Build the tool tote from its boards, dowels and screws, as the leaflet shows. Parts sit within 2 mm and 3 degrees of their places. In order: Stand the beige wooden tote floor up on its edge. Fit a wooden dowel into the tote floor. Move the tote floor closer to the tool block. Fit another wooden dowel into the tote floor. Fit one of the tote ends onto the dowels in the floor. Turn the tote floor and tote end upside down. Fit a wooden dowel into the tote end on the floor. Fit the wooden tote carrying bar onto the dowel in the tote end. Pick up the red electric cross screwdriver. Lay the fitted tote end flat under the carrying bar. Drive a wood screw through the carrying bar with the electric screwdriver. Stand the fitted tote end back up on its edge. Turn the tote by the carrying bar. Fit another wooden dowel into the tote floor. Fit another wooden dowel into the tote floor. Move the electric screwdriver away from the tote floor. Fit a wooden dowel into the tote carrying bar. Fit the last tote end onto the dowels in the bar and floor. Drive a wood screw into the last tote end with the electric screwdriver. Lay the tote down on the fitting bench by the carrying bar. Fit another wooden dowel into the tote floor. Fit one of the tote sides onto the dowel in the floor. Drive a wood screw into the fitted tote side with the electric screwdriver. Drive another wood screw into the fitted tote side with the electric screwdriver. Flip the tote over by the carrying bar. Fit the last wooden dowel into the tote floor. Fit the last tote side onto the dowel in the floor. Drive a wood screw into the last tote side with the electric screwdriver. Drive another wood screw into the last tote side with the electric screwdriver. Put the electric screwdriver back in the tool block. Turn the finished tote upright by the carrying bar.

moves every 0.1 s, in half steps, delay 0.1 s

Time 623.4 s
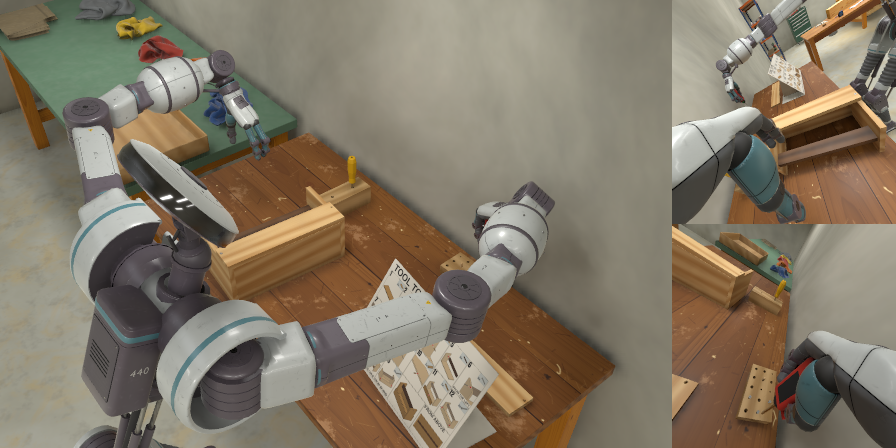C541 R604822603500600501458500591032t500531649i531578653m508589655e562758485 L429795683500600499426501568103t521504653i530381655m506380654e338737623

hold
R494504501
R490512503
R490516503
R493512502
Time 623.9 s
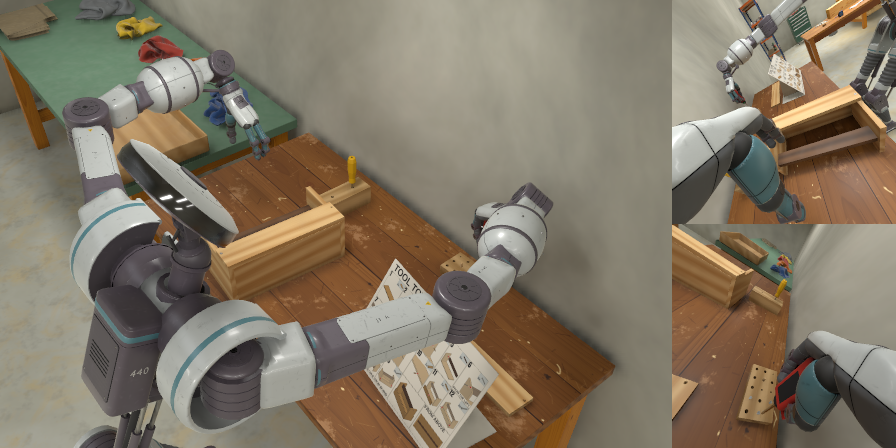C541 R603823604501600501458500591032t500531649i531578653m508589655e562759485 L429795683500600499426501568103t521504653i530381655m506380654e338737623

R495510504
R498510503
R499510502
R500510500
R500506500
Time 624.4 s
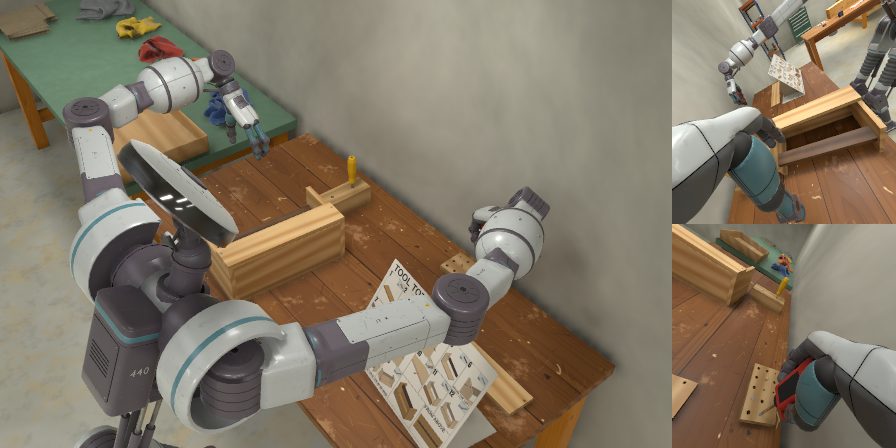C541 R603826604501600501458500591032t500531649i531578653m508589655e562761486 L429795683500600499426501568103t521504653i530381655m506380654e338737623

R500504500
Rt518544486
hold
hold
R500502500
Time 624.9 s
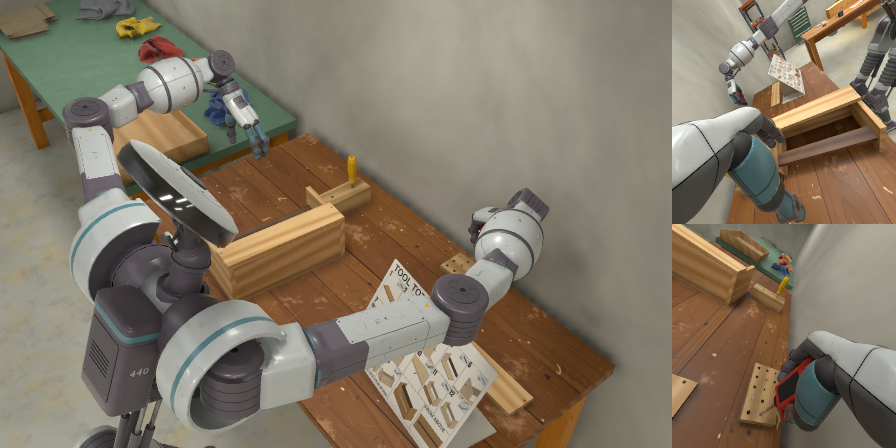C541 R603827604501600501458500591032t501531649i531578653m508589655e561761486 L429795683500600499426501568103t521504653i530381655m506380654e338737623

R500504500
R500506500
R500508500
hold
hold
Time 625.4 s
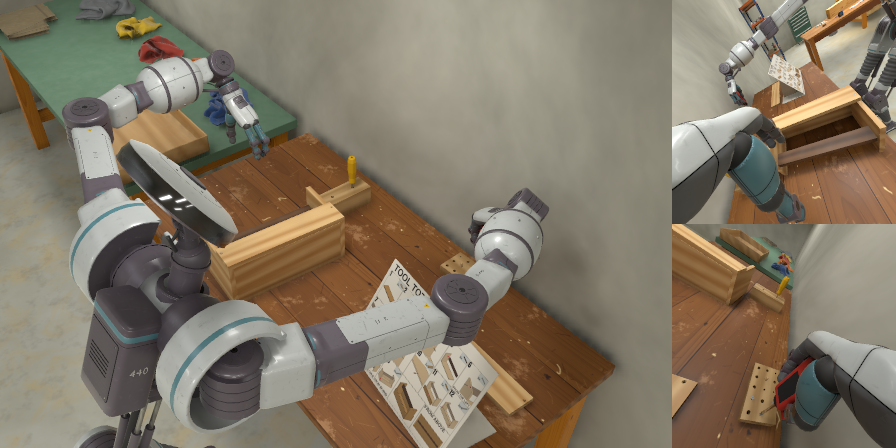C541 R602827604501600501458500591032t501531650i531578653m508589655e561762486 L429795683500600499426501568103t521504653i530381655m506380654e338737623

hold
hold
R500492500
R500476500
R502460501
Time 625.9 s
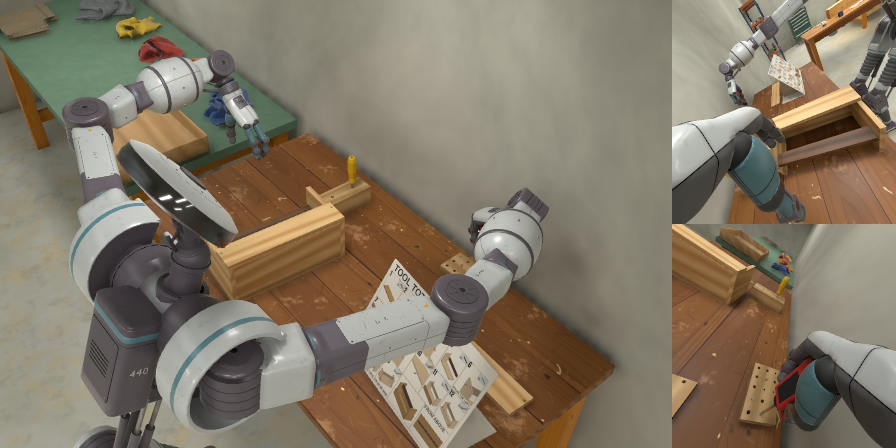C541 R602827604501600501458500591032t501531650i531578653m508589655e561761486 L429795683500600499426501568103t521504653i530381655m506380654e338737623

R500452500e505472496
R498452499e505472496
R498456499e505476496
R500474500e502486497
hold
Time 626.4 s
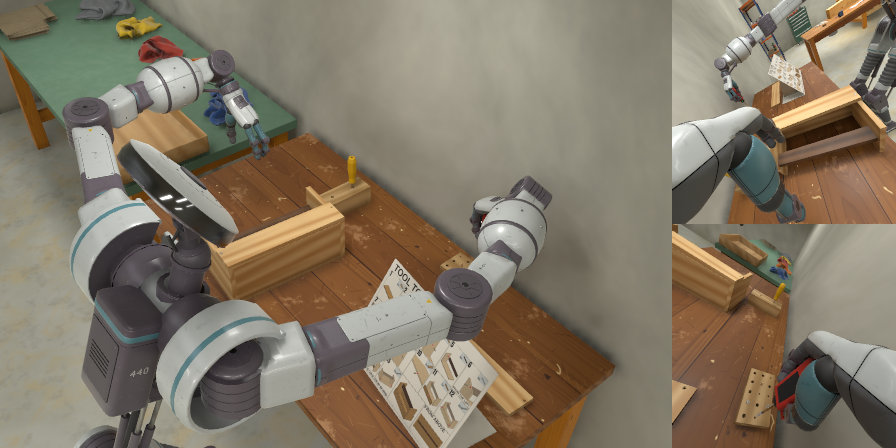C541 R602817604501600501458500591032t501531650i531578653m508589655e563756485 L429795683500600499426501568103t521504653i530381655m506380654e338737623

hold
hold
R500478500
R494460501
R472446511501498498500
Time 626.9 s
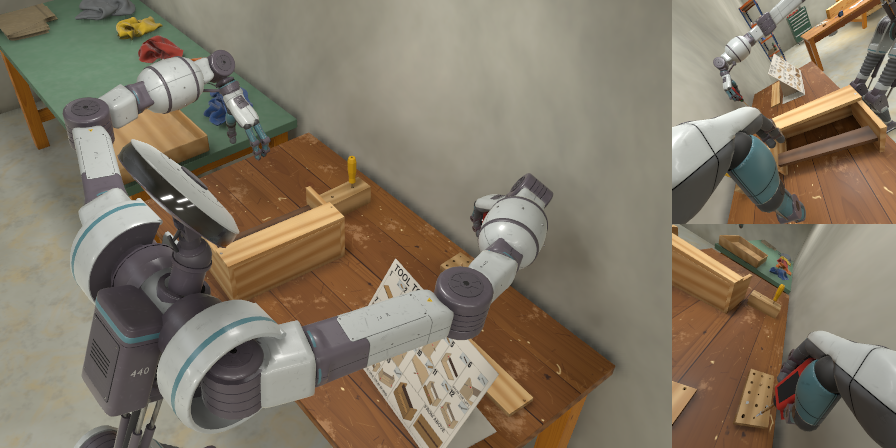C541 R603815605501600501458500591032t501531650i531578653m508589655e563755485 L429795683500600499426501568103t521504653i530381655m506380654e338737623

R442450522500496500500
R416456532502494501500e504474498
R406460540502492501500e499474504
R399464542502492501500e496478509
R396466543502492501500e494482515
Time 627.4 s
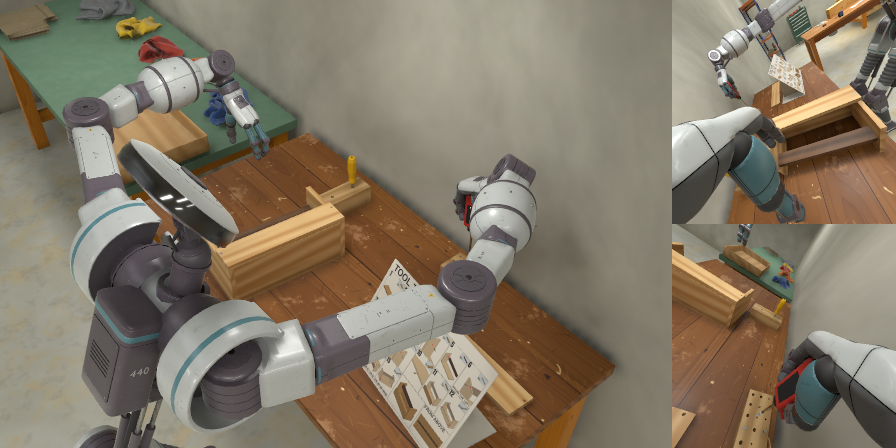C541 R588803610501600501455499589032t501531650i531578653m508589655e564748484 L429795683500600499427501568103t521504653i530381655m506380654e338736623

R400464541502494501500e492480517
R400466541502494501500e489482522
R400466541502494501500t516544485e487480525
R397462541502492501500e483478532
R399464539502492501500e482480534
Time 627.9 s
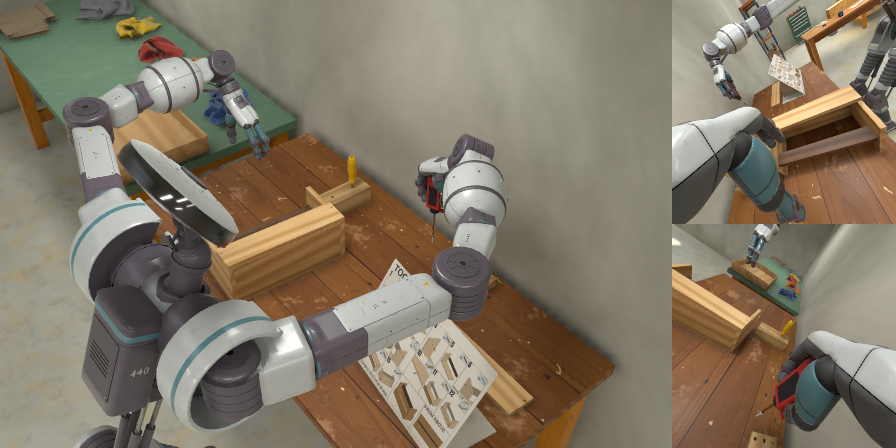C541 R562795621500600502449498586032t501531650i531578653m508589655e561743489 L429795683500600499427501568103t521504653i530381655m506380654e338736623

R397466541502492501500e478480536
R402464542502494501500e475478537
R400464541502494501500e472478544
R400466541502494501500e471480543
R400466541502492501500e467478545
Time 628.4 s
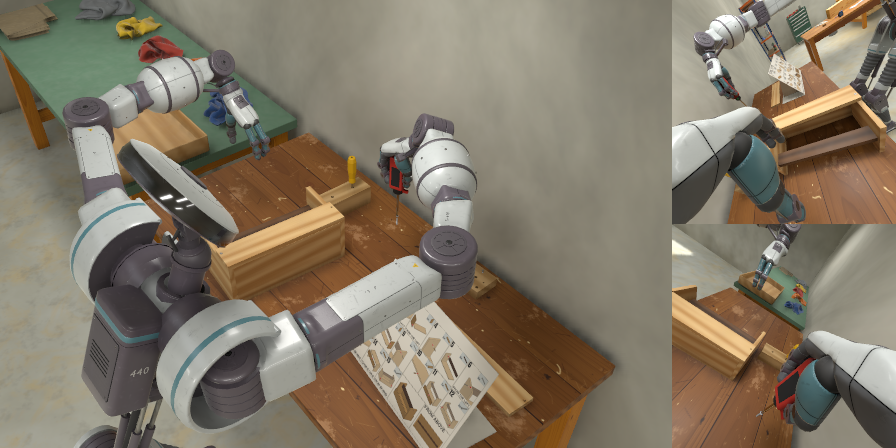C541 R536786632499600503444497583032t501531650i531578653m508589655e555738498 L429795683500600499427501568103t521504653i530381655m506380654e338736623

R399464542502492501500
R397462541502492501500
R399466539502494501500e457480551
R403466540503494500500e455476551
R414468536503494500500e458482543
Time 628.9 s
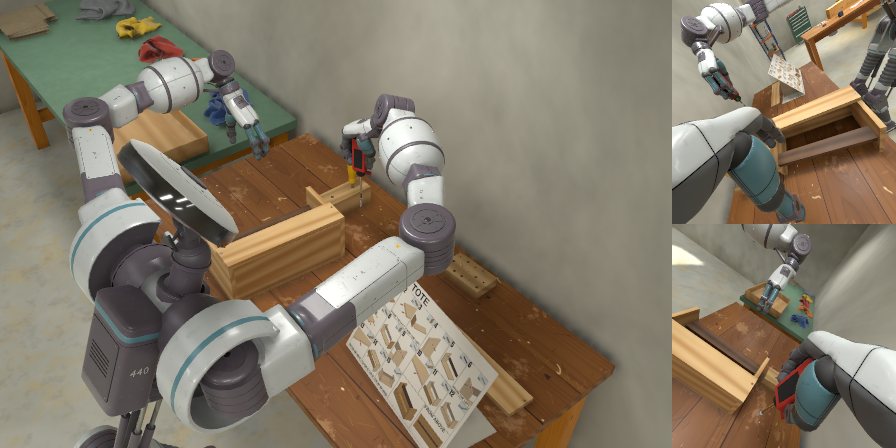C541 R510778642498600503439496579032t501531650i531578653m508589655e545733511 L429795683500600498426501568103t521504653i530381655m506380654e338737623

R423474530502494501500e460488540
R442488522e470494530
R457504518502498501500e478500523
R476524509e490510513
R488536503
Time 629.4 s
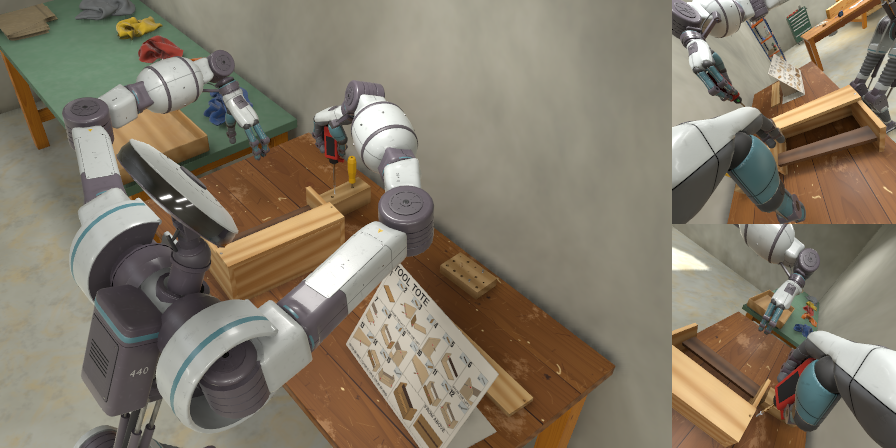C541 R491775650498600504436496576032t501531650i531578653m508589655e536731521 L429795683500600499426501568103t521504653i530381655m506380654e338737623

R498540499
R501534498
R501518498
hold
hold
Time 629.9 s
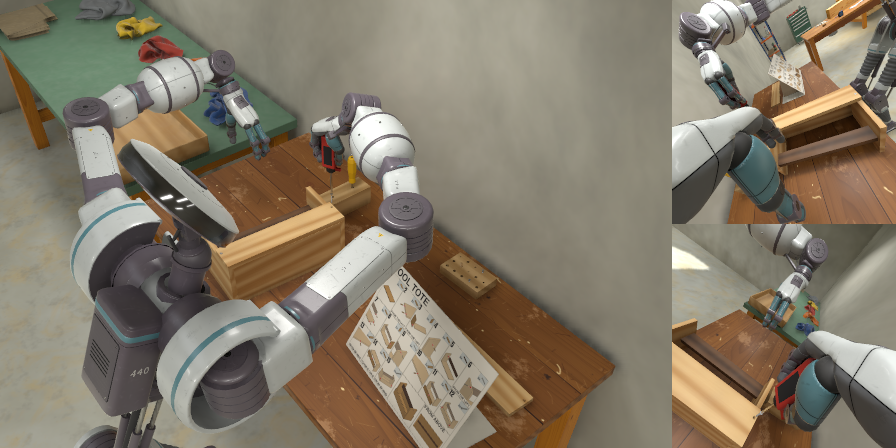C541 R491783650497600504436495577032t501531650i531578653m508589655e536735520 L429795683500600499427501568103t521504653i530381655m506380654e338737623

hold
hold
R500504500
R500510500
R499514502
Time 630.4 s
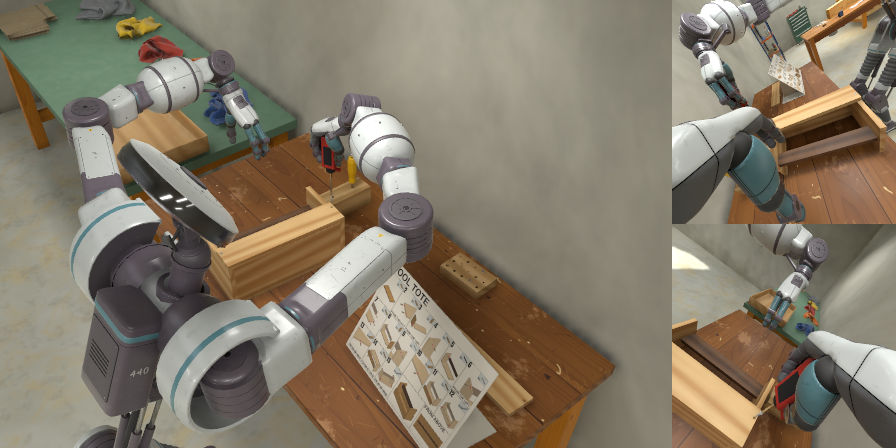C541 R491783650497600504436495577032t501531650i531578653m508589655e536735520 L429795683500600499426501568103t521504653i530381655m506380654e338736623

R499514502
R500512500
R500510500t515544485
R500508500
R500510500e499498502
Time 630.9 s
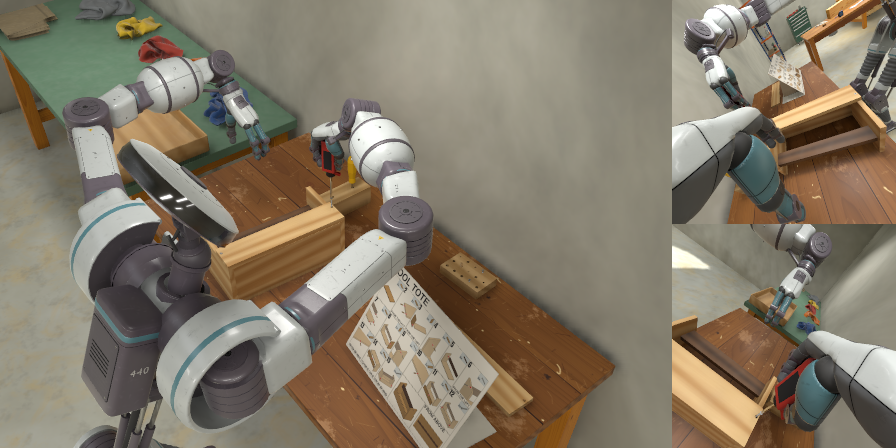C541 R491787650497600504436495577032t501531650i531578653m508589655e536738521 L429795683500600499426501568103t521504653i530381655m506380654e338737623

R501510498
R501508498
hold
hold
R500498500
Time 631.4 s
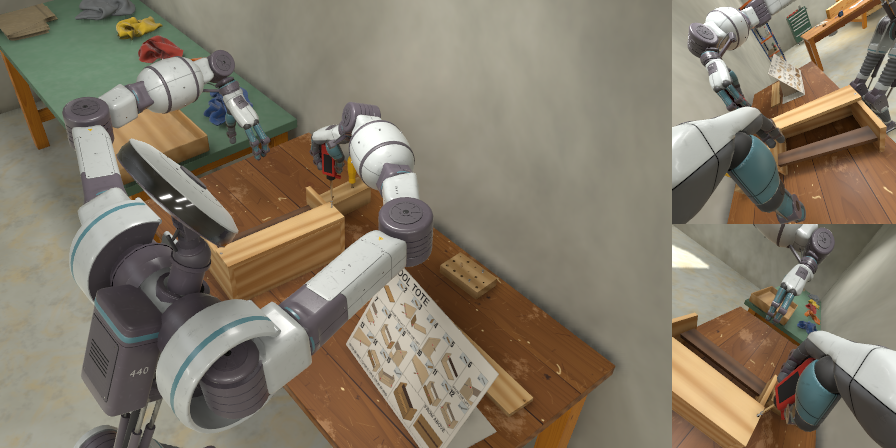C541 R491790650497600504436495577032t500531650i531578653m508589655e537739521 L429795683500600498426501568103t521504653i530381655m506380654e338736623

hold
hold
R498502499
R498506499
R500508500
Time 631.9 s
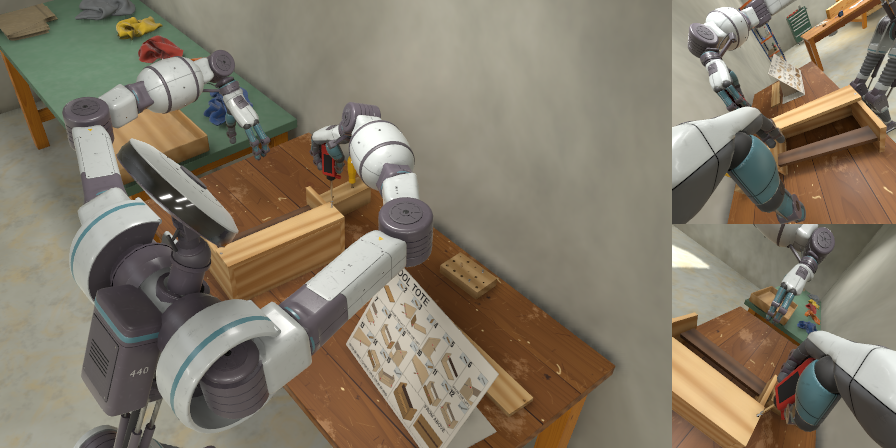C541 R491790650497600504436495577032t500531650i531578653m508589655e537739521 L429795683500600499426501568103t521504653i530381655m506380654e338736623

R500508500
R500508500
R500508500
R500510500
hold
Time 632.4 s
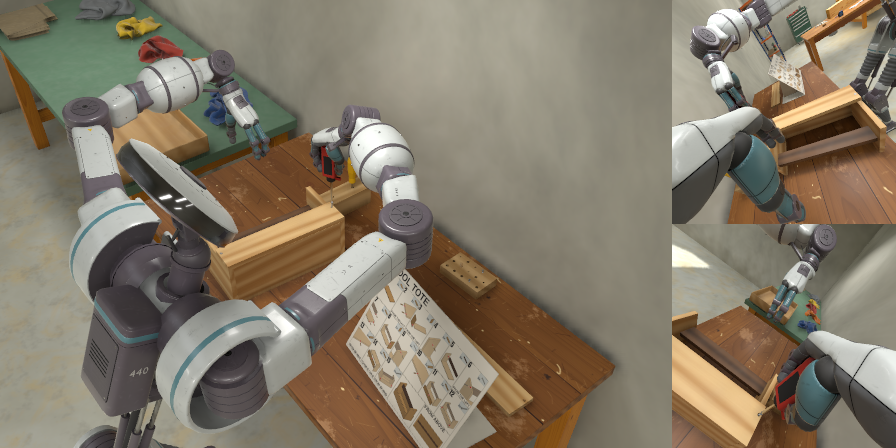C541 R491791650497600505436495577031t499531649i531577653m508589655e537740521 L429795683500600499426501568103t521504653i530381655m506380654e338736623

hold
R502508501498500499500
hold
hold
R503510500t519543486
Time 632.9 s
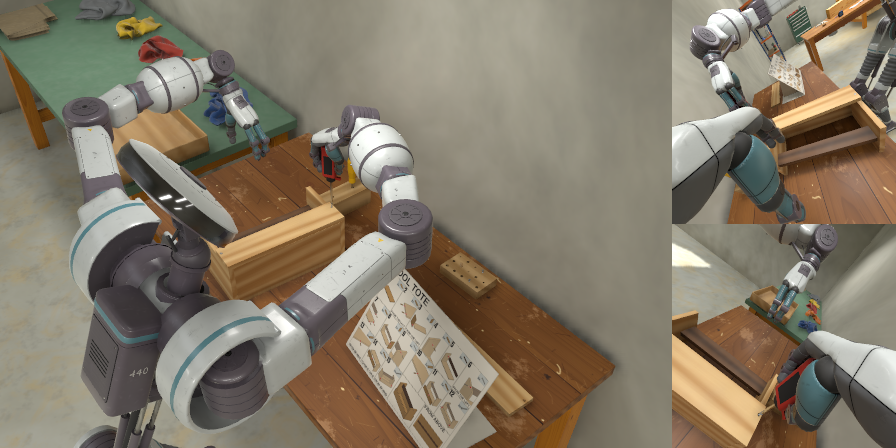C541 R490792650498600504436495576031t499531649i531577653m509589655e536740521 L429795683500600499426501568103t521504653i530381655m506380654e338736623

R503514500
R503518500
R502520501
R502520501
R503522502
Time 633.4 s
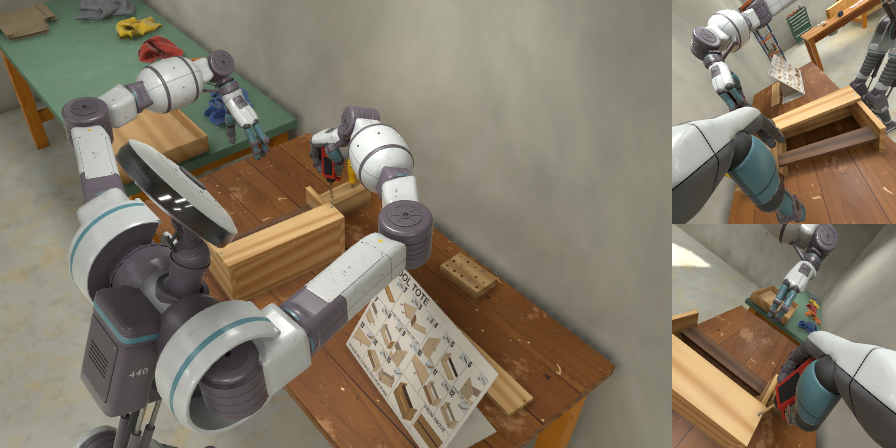C541 R490792650498600505435495576031t499531649i531577653m509589655e537740521 L429795683500600499426501568103t521504653i530381655m506380654e338736623

hold
R503522502t526546484m498480493
R502522501
hold
R502522501
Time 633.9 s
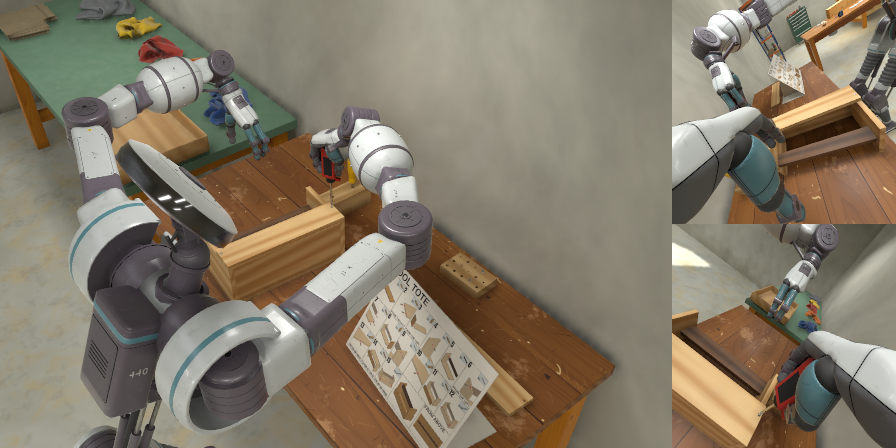C541 R490792650498600505435495576032t501531650i531577653m508589655e537741521 L429795683500600499427501568103t521504653i530381655m506380654e338736623

R503522502
hold
R502522501
R502522501
hold
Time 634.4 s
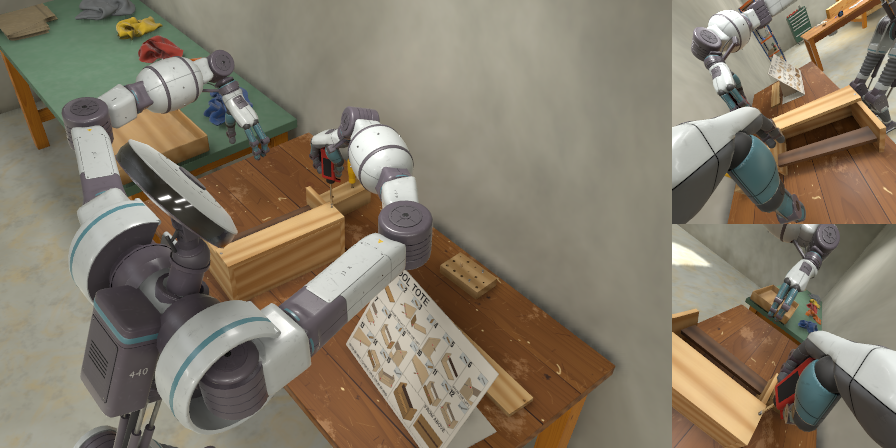C541 R490793650499600505435495576032t502531650i531578653m508589655e537741521 L429795683500600499427501568103t521504653i530381655m506380654e338736623

R503522502
hold
R502522504
R500522503
R502524501
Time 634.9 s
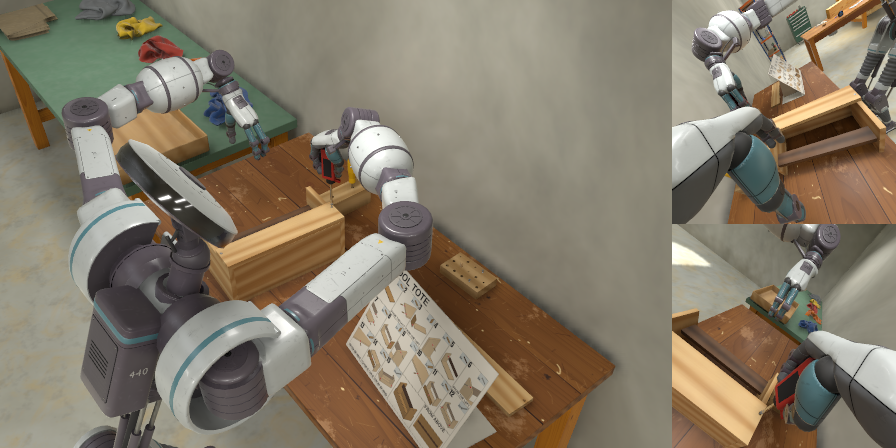C541 R491793650499600505435495576032t502531650i531578653m508589654e537741521 L429795683500600499427501568103t521504653i530381655m506380654e338736623

hold
hold
hold
hold
R502524504
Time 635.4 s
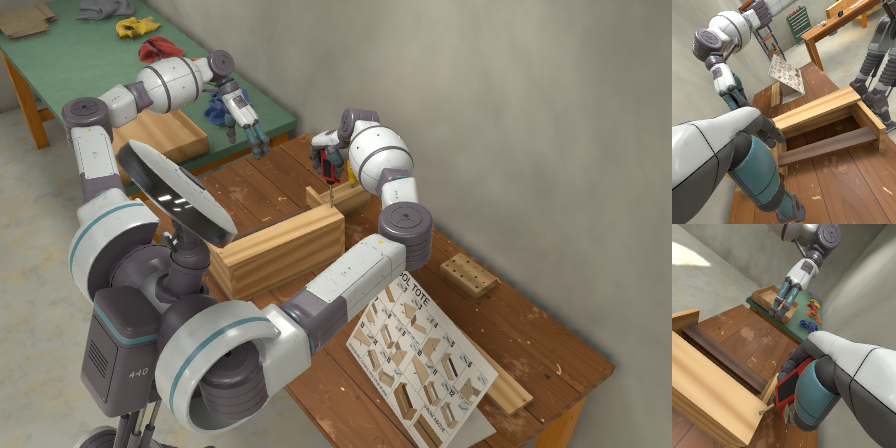C541 R490793650499600505435495576032t502531650i531578653m508589654e537741521 L429795683500600499426501568103t521504653i530381655m506380654e338736623

hold
hold
hold
R502524501
hold
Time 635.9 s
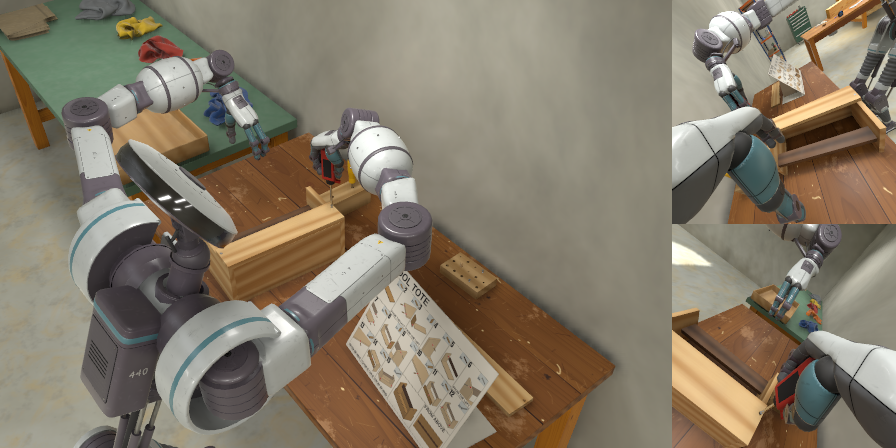C541 R491794650499600505435495576032t502531650i531578653m508589654e536742521 L429795683500600499426501568103t521504653i530381655m506380654e338736623

hold
R503524502
hold
hold
hold
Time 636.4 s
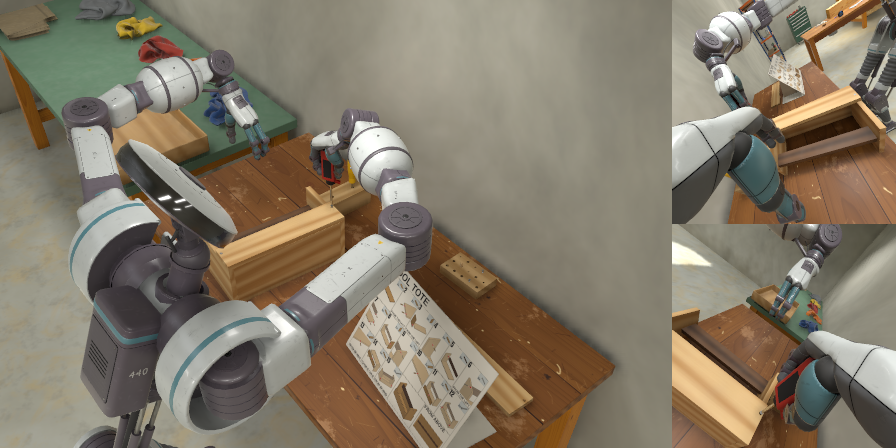C541 R490794650499600505435495576032t502531650i531578653m508589654e537742521 L429795683500600499426501568103t521504653i530381655m506380654e338736623

R503524502
hold
R502524501
hold
hold
